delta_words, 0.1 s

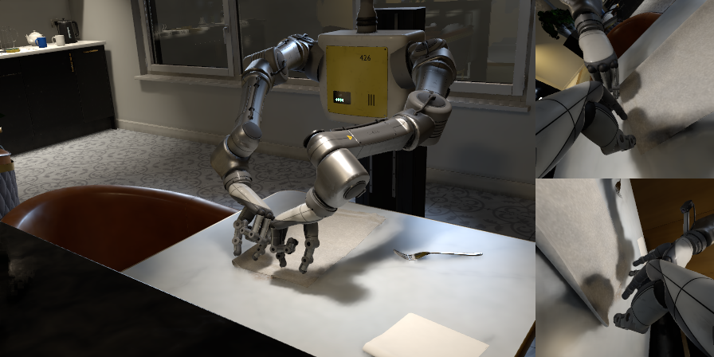R -78 549 1093, -31 82 -49, 83 -2 -56, 17, tips 15 27 134, 16 74 135, 7 47 80, -11 43 71. L 20 548 1027, -10 99 -12, 83 2 -56, 18, tips 15 -27 134, 16 -76 136, 7 -47 80, -11 -44 71. Camera 588, -2 33 94, 100 6 0

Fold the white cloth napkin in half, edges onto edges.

R right 2 down 13 away 2 open 2t500498500i499502500m499500501r500500500 L right 1 down 13 away 1 open 2t500501500i499499500m500500500r500500501
